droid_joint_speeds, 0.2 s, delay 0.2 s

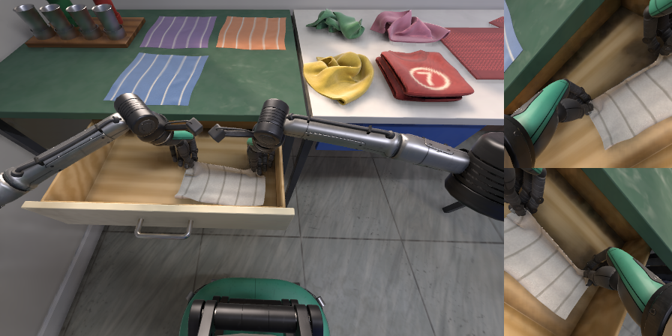R joints 81 27 -85 101 52 -78 68, 481 10 677, -34 0 -94, 93 15 -34, 0, tips 17 57 121, 21 65 126, 4 42 123, -12 50 121, -28 52 110. L joints 53 55 -51 111 53 -78 40, 491 200 679, -35 -1 -94, -93 13 34, 0, tips 18 -54 122, 22 -62 126, 5 -49 126, -13 -48 121, -27 -51 109. Torso joints 134. Base. Camera 198 3 1151, 52 3 -85, 4 -100 -1

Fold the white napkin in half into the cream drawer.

[0.00, 0.00, 0.00, -0.01, 0.00, 0.00, 0.00, 1.00, 0.000, 0.000, 0.000, 0.000, 0.000, 0.000, 0.000, 0.000, 0.000, 0.000, 0.000, 0.000, 0.000, 0.000, 0.000, 0.00, 0.00, 0.00, 0.00, 0.00, 0.00, 0.00, 1.00, 0.000, 0.000, 0.000, 0.000, 0.000, 0.000, 0.000, 0.000, 0.000, 0.000, 0.000, 0.000, 0.000, 0.000, 0.000, 0.000, 0.000, 0.000, 0.00]
